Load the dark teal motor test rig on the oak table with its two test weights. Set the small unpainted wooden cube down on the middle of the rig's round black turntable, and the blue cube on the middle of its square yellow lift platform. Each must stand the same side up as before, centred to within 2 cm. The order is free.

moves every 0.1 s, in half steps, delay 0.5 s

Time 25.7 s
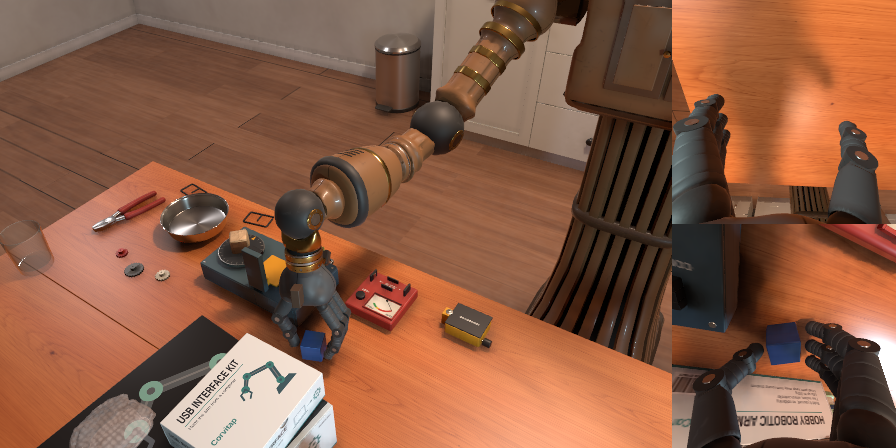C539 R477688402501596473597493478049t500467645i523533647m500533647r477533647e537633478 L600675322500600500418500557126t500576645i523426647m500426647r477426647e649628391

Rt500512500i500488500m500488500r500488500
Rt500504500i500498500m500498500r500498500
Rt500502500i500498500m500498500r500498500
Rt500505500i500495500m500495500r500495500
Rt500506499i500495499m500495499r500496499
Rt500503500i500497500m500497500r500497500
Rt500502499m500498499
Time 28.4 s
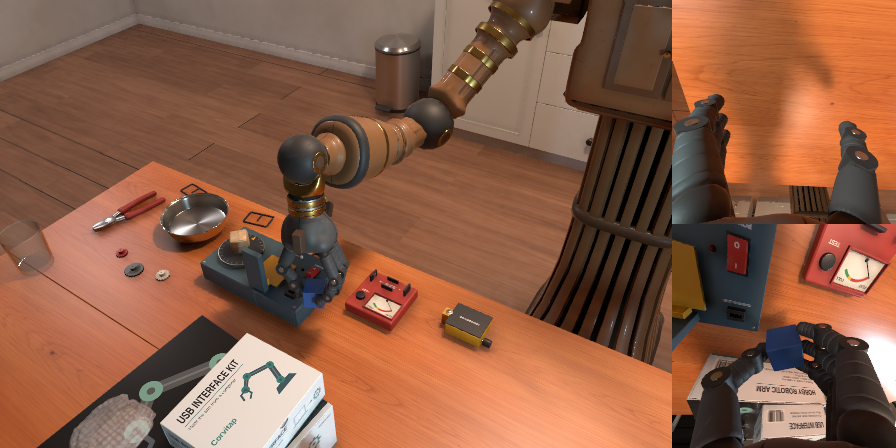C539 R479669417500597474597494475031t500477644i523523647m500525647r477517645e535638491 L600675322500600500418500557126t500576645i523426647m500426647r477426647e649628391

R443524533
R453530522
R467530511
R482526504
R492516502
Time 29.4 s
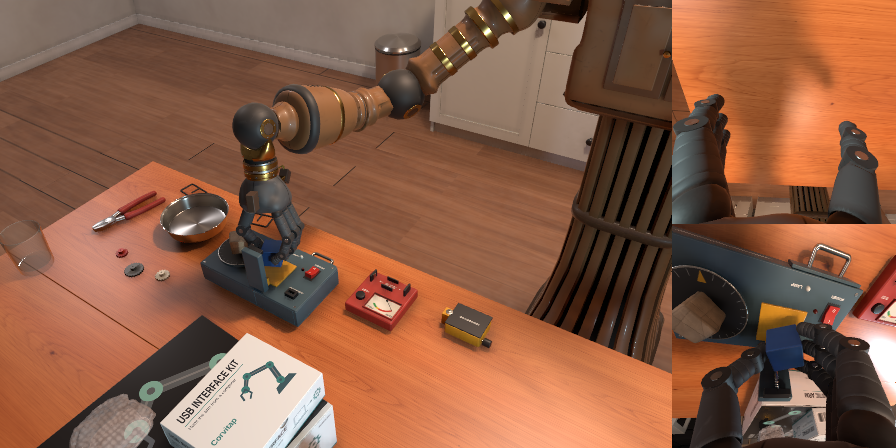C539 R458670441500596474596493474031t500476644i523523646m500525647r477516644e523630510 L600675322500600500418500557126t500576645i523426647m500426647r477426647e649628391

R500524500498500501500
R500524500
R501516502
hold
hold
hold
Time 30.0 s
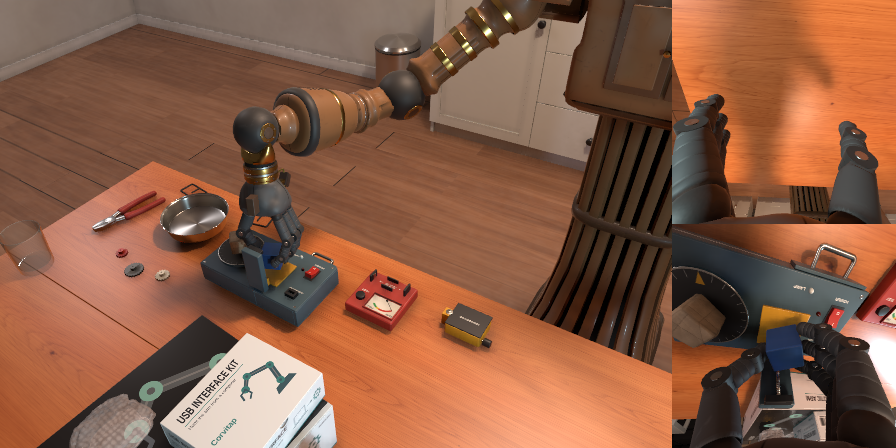C539 R458673441500596474596493474031t500476644i523523646m500525647r477516644e524631510 L600675322500600500418500557126t500576645i523426647m500426647r477426647e649628391

R500500500t500510497i500494498m500491497
Rt500503499i500498499m500497499
Rt500499500i500501500m500501500r500501500
Rt500498500i500502500m500502500r500502500
Rt500497500i500503500m500503500r500504500
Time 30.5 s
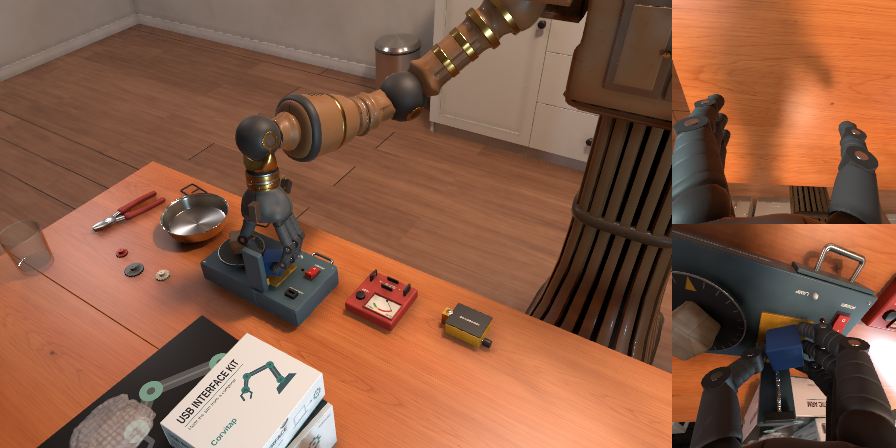C539 R458676441500596473596493474031t500476644i523523646m500525647r477516644e525632510 L600675322500600500418500557126t500576645i523426647m500426647r477426647e649628391

Rt500496500i500504500m500504500r500505500
Rt500492500i500507500m500507500r500512501
Rm500504500r500512502
hold
Rr500506501
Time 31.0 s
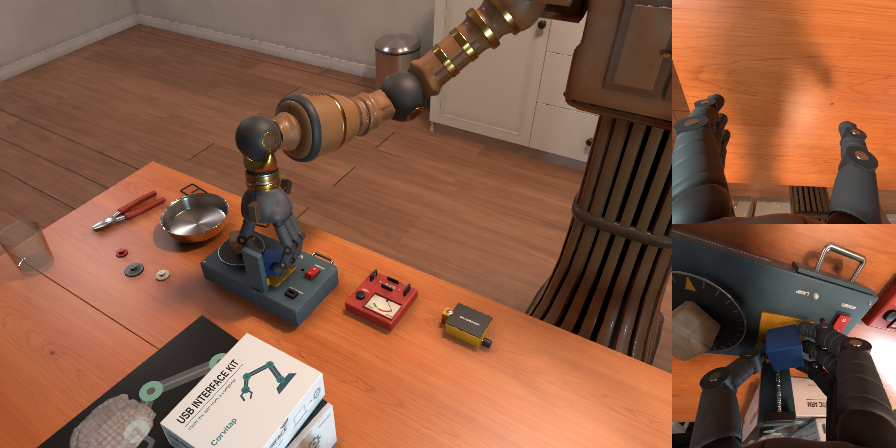C539 R458676441500596473596493474035t500475644i523525646m500527647r477517645e525632510 L600675322500600500418500557126t500576645i523426647m500426647r477426647e649628391

R501494502
R504476505
R509456509
R524442518
R540438525
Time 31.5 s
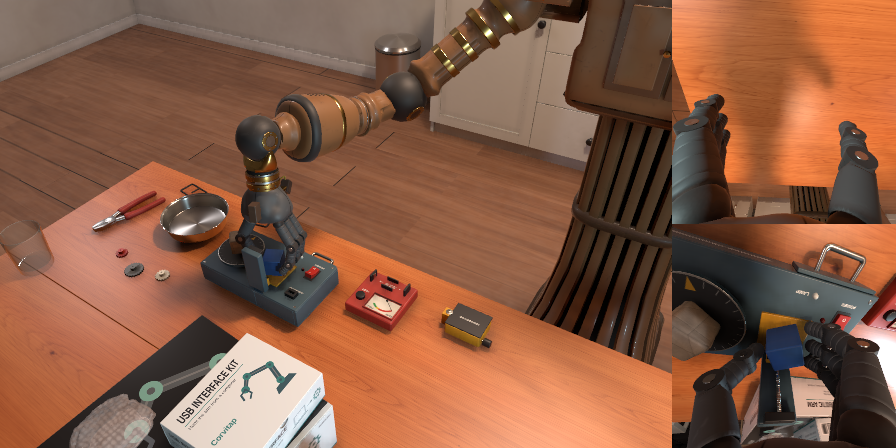C539 R458676441500596473596493474048t500467644i523532646m500533647r477530646e525632510 L600675322500600500418500557126t500576645i523426647m500426647r477426647e649628391

R557444533
R569452539
R567460535
R558466530
R547476525
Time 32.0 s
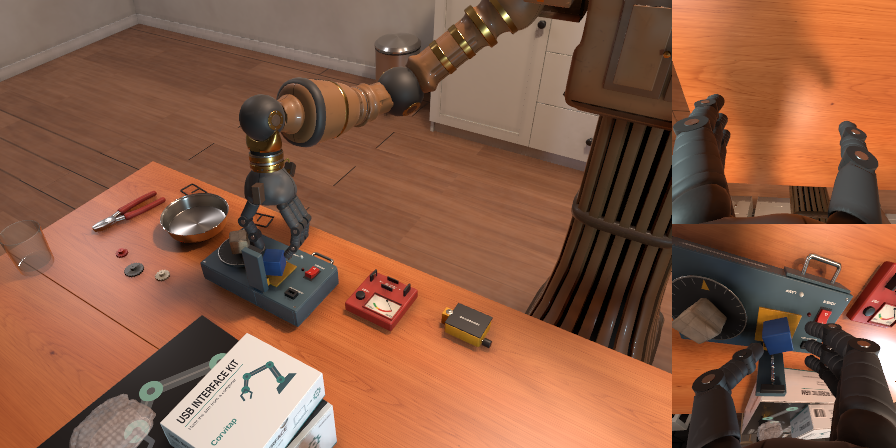C539 R462666444499596473596494474049t500466644i523532646m500533647r477532646e523631514 L600675322500600500418500557126t500576645i523426647m500426647r477426647e649628391

R537486518
R520494510
R506498504
hold
hold
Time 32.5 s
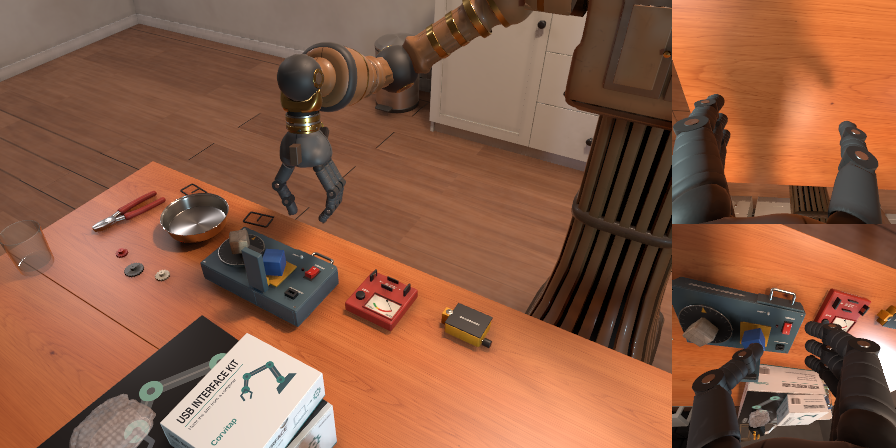C539 R478654453499596473596494474049t500466644i523532646m500533647r477532646e523628535 L601675322500600500418500557126t500576645i523426647m500426647r477426647e649628391

hold
hold
hold
hold
hold
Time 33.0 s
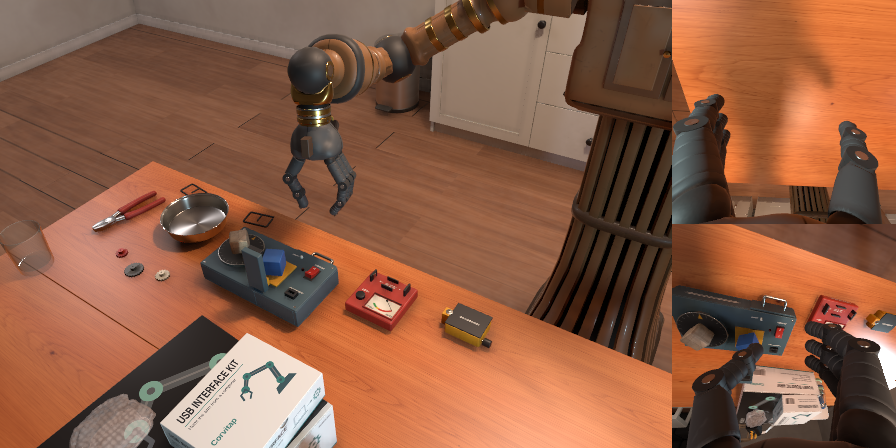C539 R482653455500596473596493474049t500466644i523532646m500533647r477532646e522625541 L600675322500600500418500557126t500576645i523426647m500426647r477426647e649628391

hold
hold
hold
hold
hold
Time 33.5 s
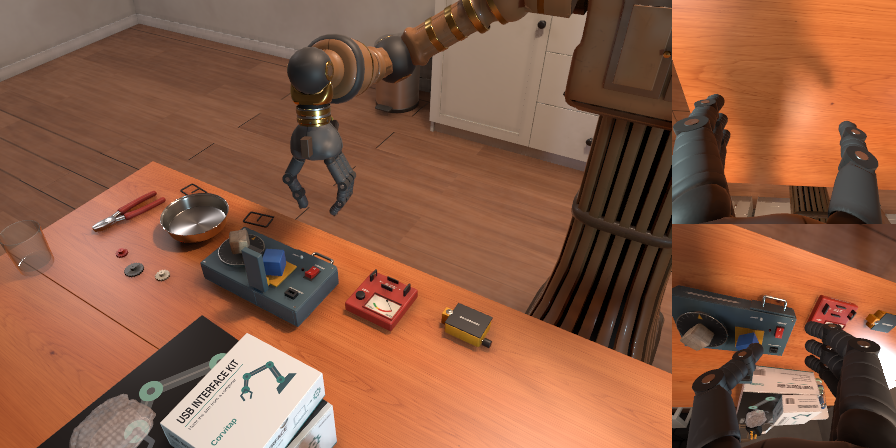C539 R482653455500596473596493474049t500466644i523532646m500533647r477532646e522625541 L600675322500600500418500557126t500576645i523426647m500426647r477426647e649628391

hold
hold
hold
hold
hold
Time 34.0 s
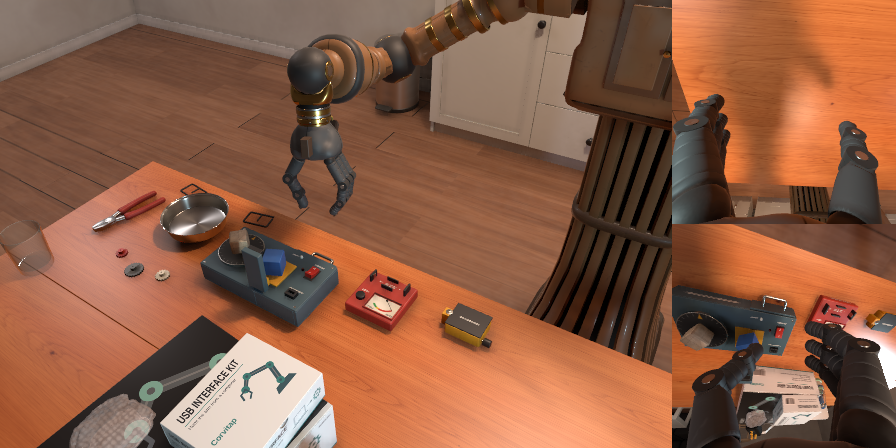C539 R482653455500596473596493474049t500466644i523532646m500533647r477532646e522625541 L600675322500600500418500557126t500576645i523426647m500426647r477426647e649628391

done
